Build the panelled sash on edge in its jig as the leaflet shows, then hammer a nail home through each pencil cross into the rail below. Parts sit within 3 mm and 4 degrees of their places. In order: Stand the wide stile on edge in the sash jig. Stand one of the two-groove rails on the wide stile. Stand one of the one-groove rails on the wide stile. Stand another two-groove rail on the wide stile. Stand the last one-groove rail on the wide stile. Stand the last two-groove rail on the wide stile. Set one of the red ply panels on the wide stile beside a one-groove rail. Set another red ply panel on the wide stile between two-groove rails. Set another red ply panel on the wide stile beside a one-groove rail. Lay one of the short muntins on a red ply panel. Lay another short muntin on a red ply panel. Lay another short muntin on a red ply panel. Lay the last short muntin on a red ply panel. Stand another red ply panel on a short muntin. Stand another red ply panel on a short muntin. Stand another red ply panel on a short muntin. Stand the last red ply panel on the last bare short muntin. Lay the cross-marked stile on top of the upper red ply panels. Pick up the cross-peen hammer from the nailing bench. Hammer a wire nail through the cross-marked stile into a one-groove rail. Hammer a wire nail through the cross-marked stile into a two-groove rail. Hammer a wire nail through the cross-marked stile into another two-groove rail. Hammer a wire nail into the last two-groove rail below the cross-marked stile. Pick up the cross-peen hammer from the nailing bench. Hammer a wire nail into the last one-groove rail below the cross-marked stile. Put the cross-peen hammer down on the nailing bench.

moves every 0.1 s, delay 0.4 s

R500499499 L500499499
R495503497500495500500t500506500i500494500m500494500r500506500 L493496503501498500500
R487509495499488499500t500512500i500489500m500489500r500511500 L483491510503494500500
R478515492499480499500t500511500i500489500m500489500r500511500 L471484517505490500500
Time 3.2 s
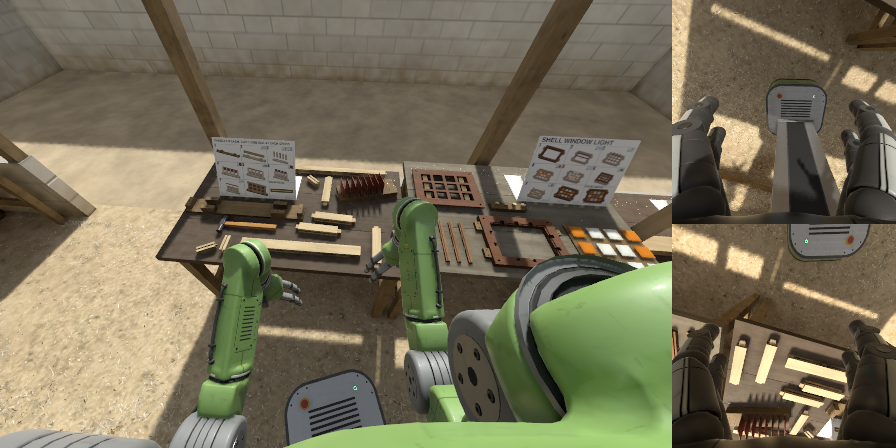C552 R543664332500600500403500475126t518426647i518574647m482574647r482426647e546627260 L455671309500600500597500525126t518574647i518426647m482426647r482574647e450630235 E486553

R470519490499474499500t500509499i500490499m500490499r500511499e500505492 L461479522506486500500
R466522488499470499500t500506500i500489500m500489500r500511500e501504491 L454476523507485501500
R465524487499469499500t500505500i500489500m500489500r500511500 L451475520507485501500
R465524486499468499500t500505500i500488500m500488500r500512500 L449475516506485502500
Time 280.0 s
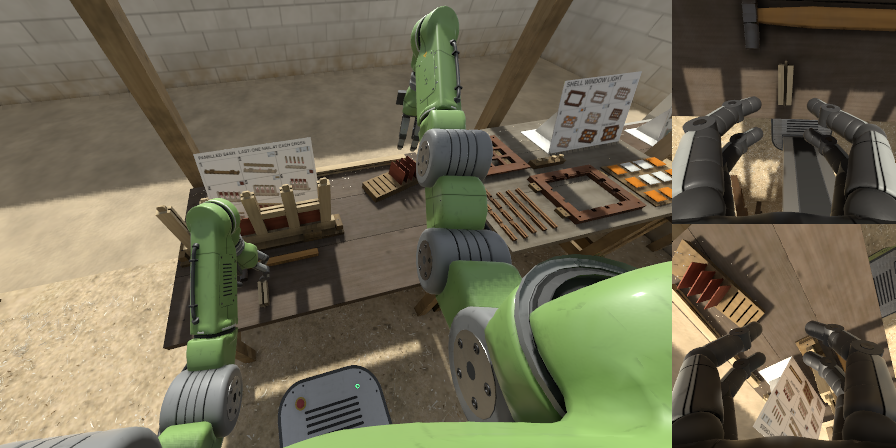C553 R553603407501600500476500403043t519471647i518529647m482529647r482471647e549564333 L440656323500600500597500525045t518530647i518469647m482469647r482531647e448621251 E486553

hold
hold
L499513498
L499527499e500513497
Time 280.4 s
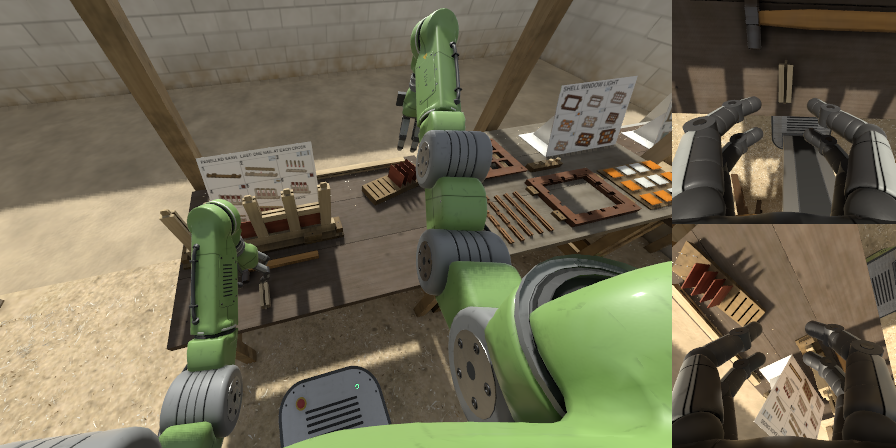C553 R554604407501600500476500403043t519471647i518529647m482529647r482471647e549564333 L440656323500600500597500525045t518530647i518469647m482469647r482531647e448621251 E486553

L500540500e500513494
L500543500
L500539500
L500528500501500499500
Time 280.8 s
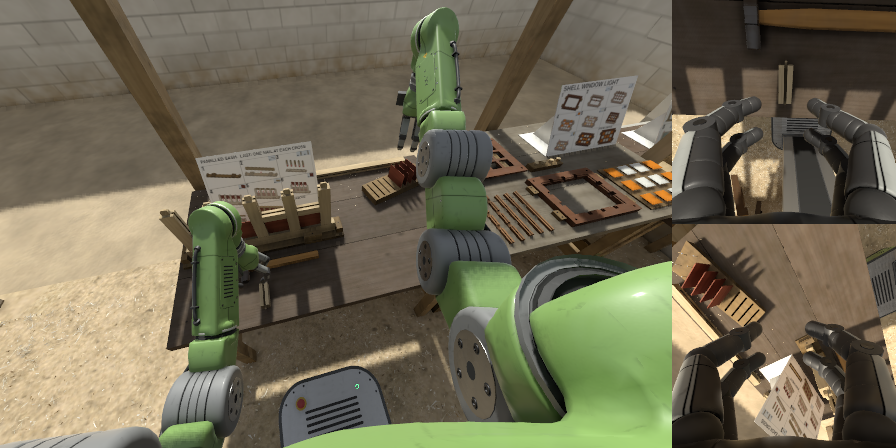C553 R554604407501600500476501403043t519471647i518529647m482529647r482471647e549564333 L440662323500600500597500525045t518530647i518469647m482469647r482531647e448624250 E486553

L500515499
hold
L500500499
hold
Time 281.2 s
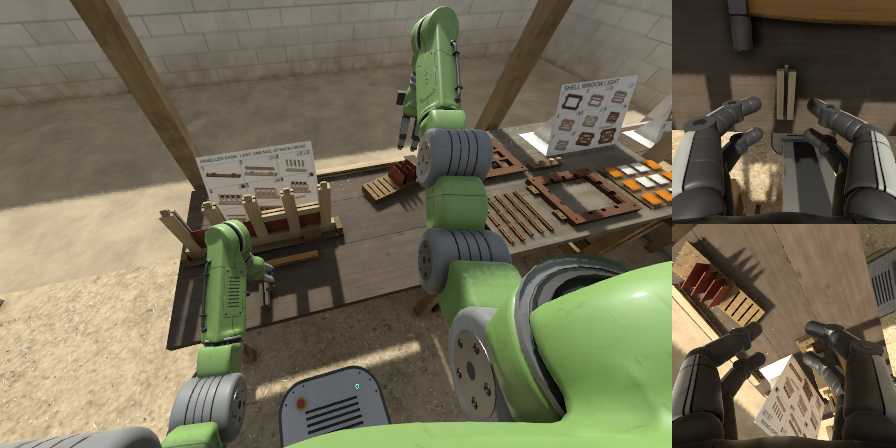C553 R554603407501600500476500403043t519471647i518529647m482529647r482471647e549564333 L440677324500600499597500525045t518530647i518469647m482469647r482531647e448629248 E486553

L500501499
L500511500
L500522500500500501500
L500526500
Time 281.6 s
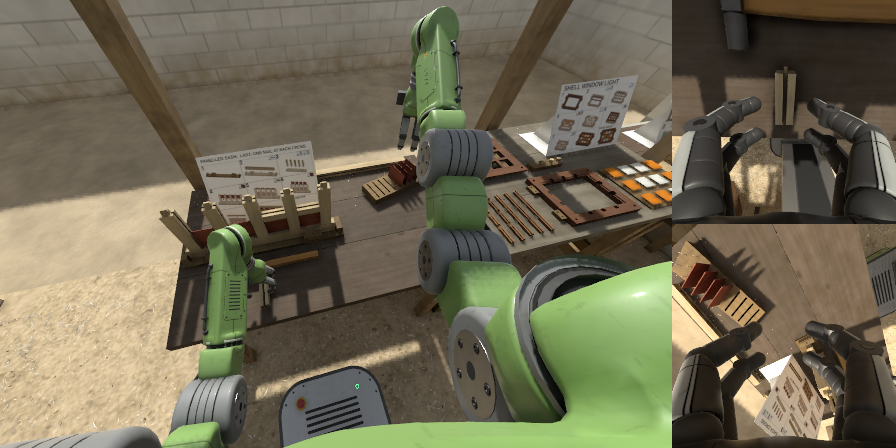C553 R554603407501600500476500403043t519471647i518529647m482529647r482471647e549564333 L441678323501600500597500525045t518530647i518469647m482469647r482531647e448630248 E486553

L500524500
L500522499
L500520498
L500512499
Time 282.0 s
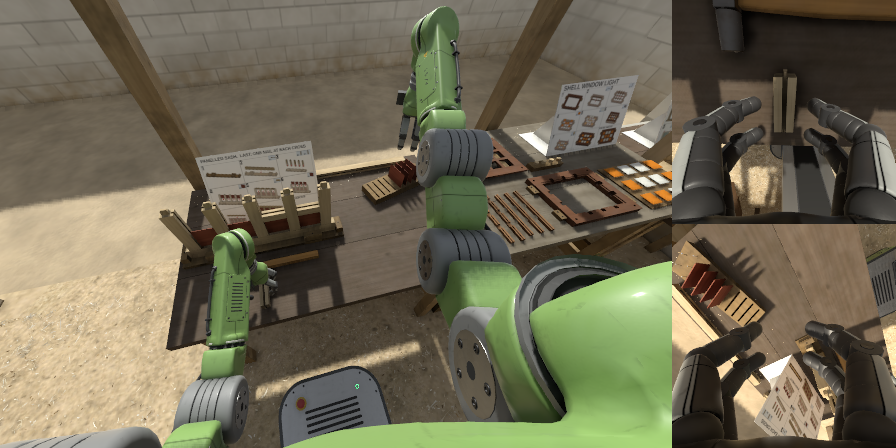C553 R554603407501600500476500403043t519471647i518529647m482529647r482471647e549564333 L441686324500600499597501525045t518530647i518469647m482469647r482531647e449633248 E486553

hold
hold
hold
Lt500495500i500506500m500505500r500495500
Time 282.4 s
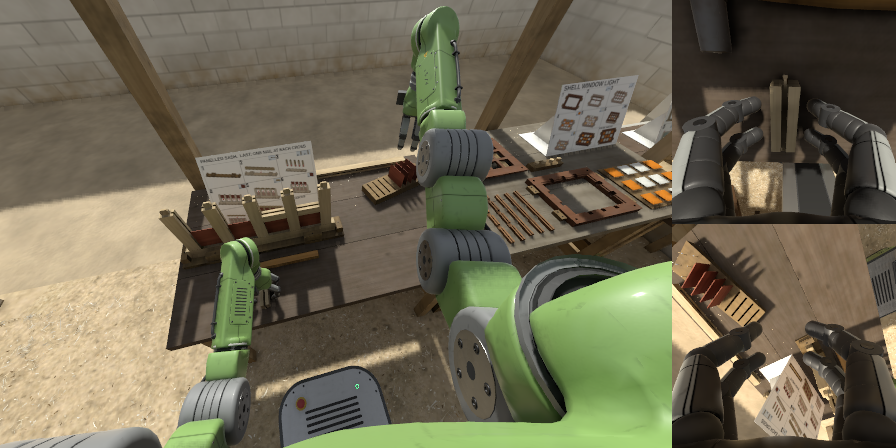C553 R554603407501600500476501403043t519471647i518529647m482529647r482471647e549564333 L441694324500600499597500525045t518530647i518469647m482469647r482531647e449635247 E486553

hold
Lt500495500i500506500m500505500r500495500
Lt500495500i500506500m500505500r500495500
Lt500495500i500506500m500505500r500495500
Lt500495500i500506500m500505500r500495500
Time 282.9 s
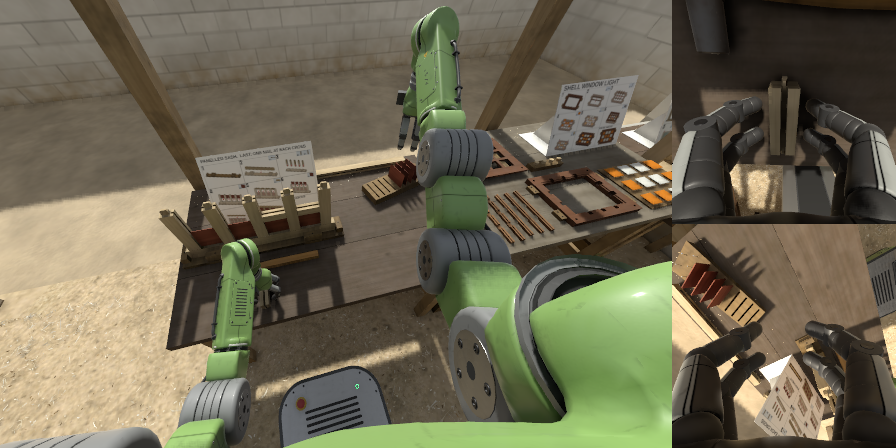C553 R554603407501600500476500403043t519471647i518529647m482529647r482471647e549564333 L441694324500600500597500525038t518527647i518473647m482472647r482528647e449635247 E486553

Lt500495500i500506500m500505500r500495500
Lt500501500i500501500m500505500r500495500
Lt500499500i500503499m500501500r500499500
Lt500486495i500521492m500518493r500482493
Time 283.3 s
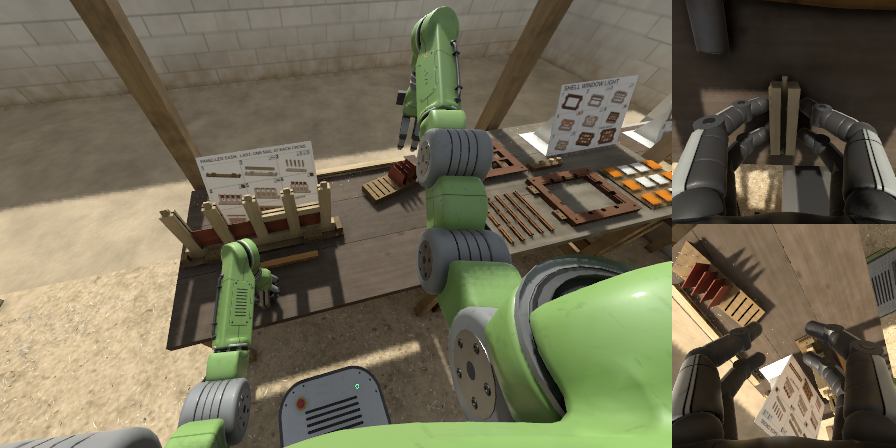C553 R554603407501600500476500403043t519471647i518529647m482529647r482471647e549564333 L441694324500600500597500525026t518521647i518479647m482478646r482522647e449635247 E486553

Lt500473488i500536481m500534483r500465482
Lt500466481i500545470m500544472r500455471
Lm500543473
L499492498t500468482i500545471r500457473
L500479497500499500500t500469483
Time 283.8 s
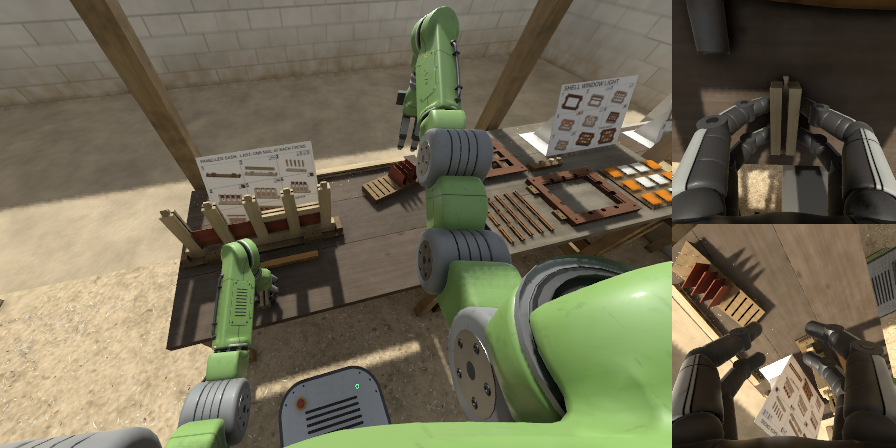C553 R554603407501600500476500403043t519471647i518529647m482529647r482471647e549564333 L441694324500600500597500525022t518519646i518481647m482481646r482519646e449635247 E486553

L501466491500495500500
L504459481500490500500
L503455482500483500500
L499453495500476500500
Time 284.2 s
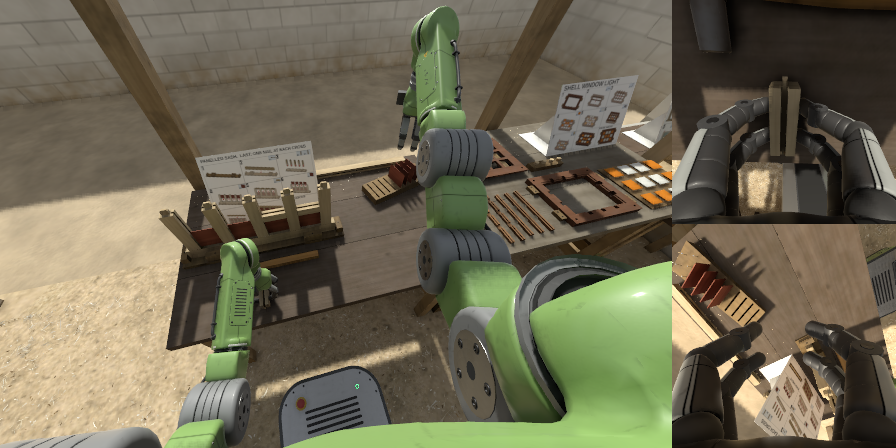C553 R554603407501600500476500403043t519471647i518529647m482529647r482471647e549564333 L441690324500600500597500526021t518518646i518481646m482481646r482518646e449634247 E486553

L493455515499471500500
L487459533499468499500
L484460542499468499500
L482458542499468500500
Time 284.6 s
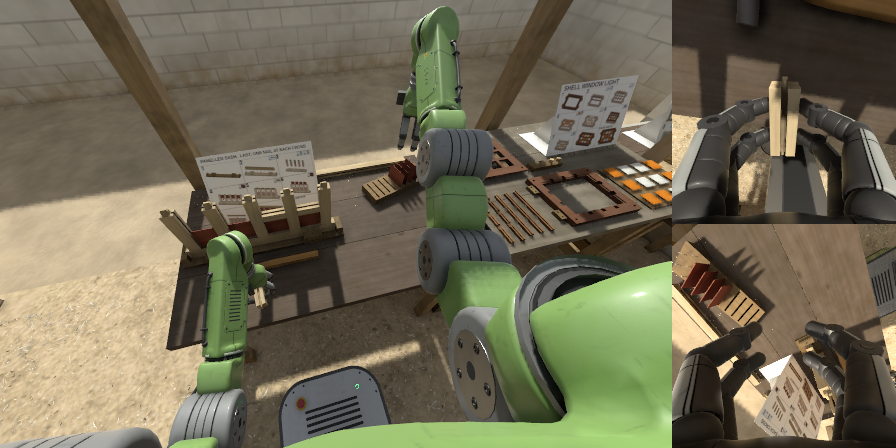C552 R553603407501600500476500403043t519471647i518529647m482529647r482471647e549564333 L441672319499600501589500546021t518518646i518481646m482481646r482518646e449629244 E486553

L483454538500469500500
L483450533501469500500
L483447529501469500500
L483445526501469500500
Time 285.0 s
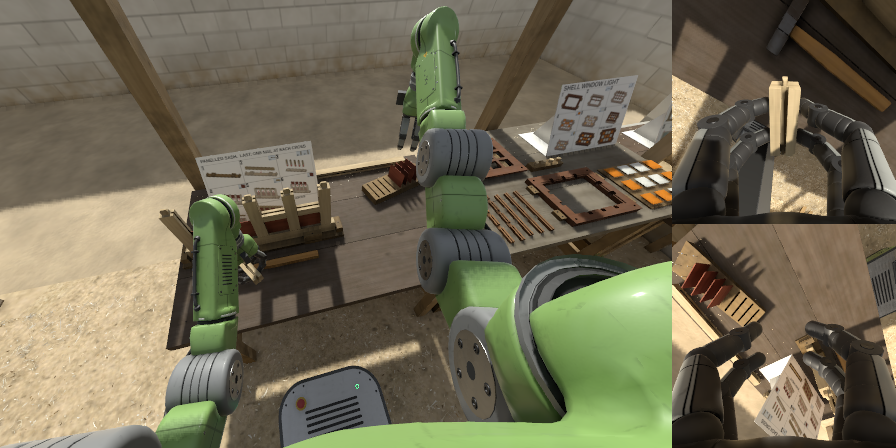C553 R553603407501600500476500403043t519471647i518529647m482529647r482471647e549564332 L436656334500600499559501580021t518518646i518481646m482481646r482518646e446618262 E486553

L482448529501470500500
L480456537500471500500
L480470545500476500500
L480484550501481500500
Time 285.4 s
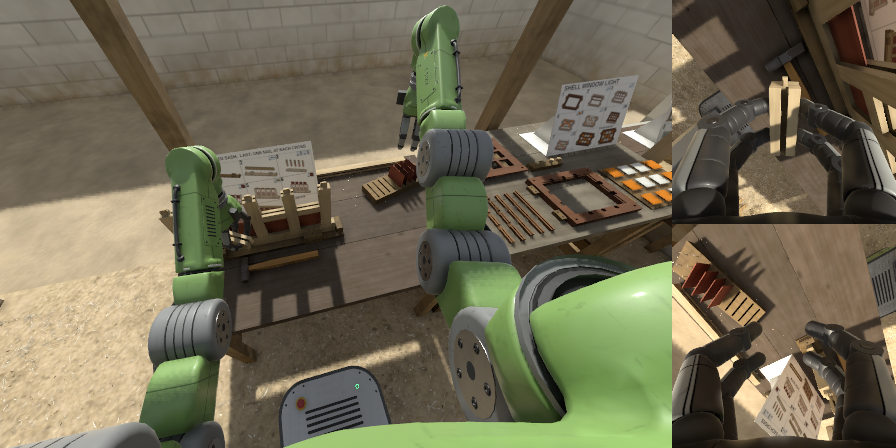C553 R554603407501600500476501403043t519471647i518529647m482529647r482471647e550564332 L429635347501600500519500598021t518518646i518481646m482481646r482518646e442600276 E486553

L483498544501487500500
L488508530502492501500
L494511515502496501500
hold
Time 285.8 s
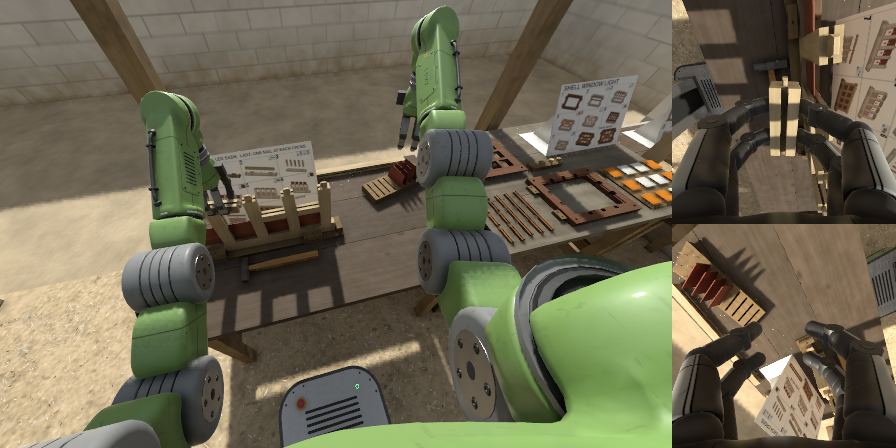C553 R554603407502600500476501403043t519471647i518529647m482529647r482471647e549564332 L421621365501600499483501599021t518518646i518481646m482481646r482518646e436585295 E486553

hold
hold
L500500499501500500500
hold
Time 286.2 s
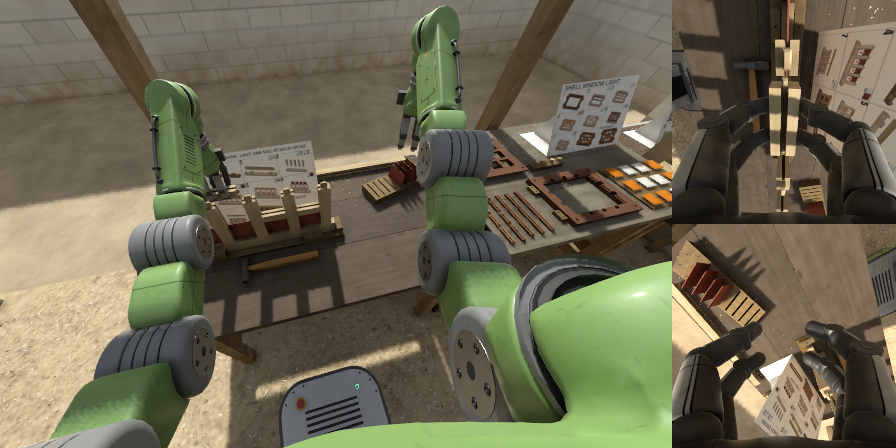C553 R554603406501600500476501403043t519471647i518529647m482529647r482471647e550564332 L417624374501600499475501597021t518518646i518481646m482481646r482518646e434586302 E486553

hold
L499506498501500497500
L498511499501500495500e493504502
L497513498500500494500e493504501
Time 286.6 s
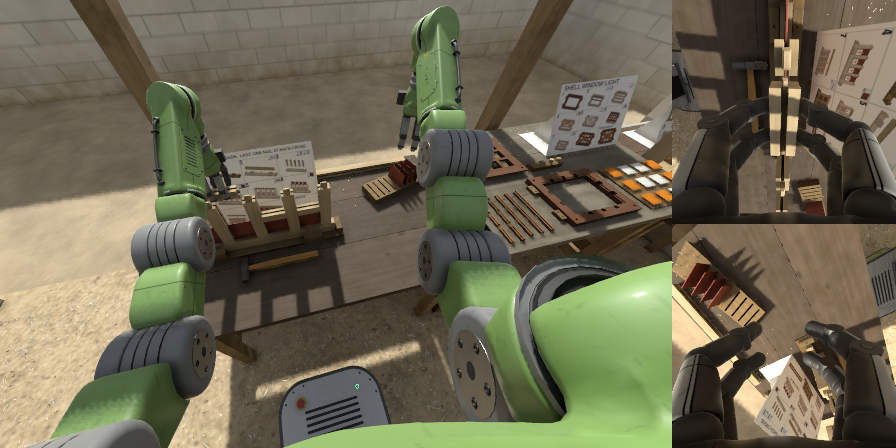C553 R554603407501600500476500403043t519471647i518529647m482529647r482471647e550564332 L417624374501600500475500597021t518518646i518481646m482481646r482518646e434587303 E486553

L498510498501500495500e494503501
L499510498e496505500
L500506498501500499500e499502500
L499504497e499501501
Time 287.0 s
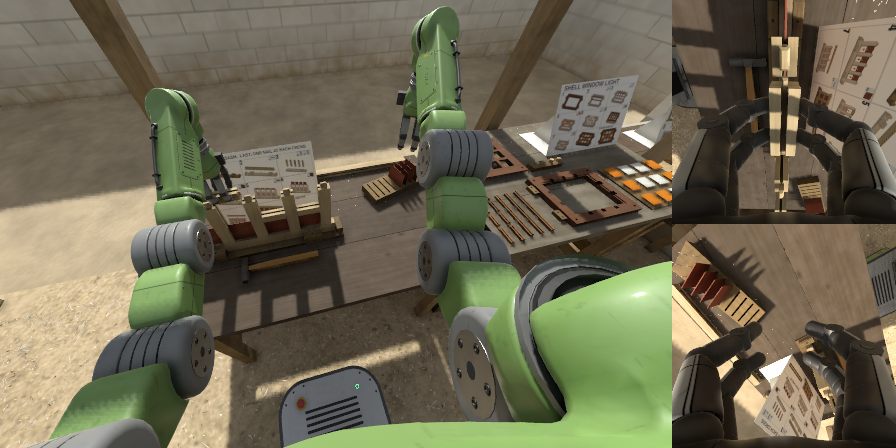C553 R554603406501600500476501403043t519471647i518529647m482529647r482471647e550564332 L417628375506600501475501597021t518518646i518481646m482481646r482518646e432589302 E486553

Le498500502
L498501497
L499502498
L499503498
